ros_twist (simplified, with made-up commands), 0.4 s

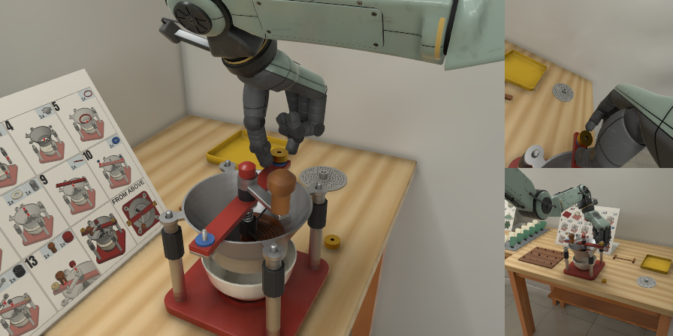R 702 -26 187, 0 0 -100, -19 -98 0, 18, tips 19 30 148, 20 83 150, 8 52 89, -13 49 80. Base. Camera 387 444 482, 53 -68 -50, -80 -61 -2

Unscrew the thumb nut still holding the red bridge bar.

twist: {linear: {x: -0.001, y: 0.000, z: -0.003}, angular: {x: 0.00, y: 0.00, z: 0.02}}
gripper: {position: 0.013}
thumb: {thumb_x: 0.000, thumb_y: 0.010, thumb_z: 0.000}
index: {index_x: 0.000, index_y: -0.009, index_z: 0.000}
middle: {middle_x: 0.000, middle_y: 0.000, middle_z: 0.000}
ring: {ring_x: 0.000, ring_y: 0.000, ring_z: 0.000}
cmd_vel: {linear: {x: 0.000, y: 0.000}, angular: {z: 0.000}}
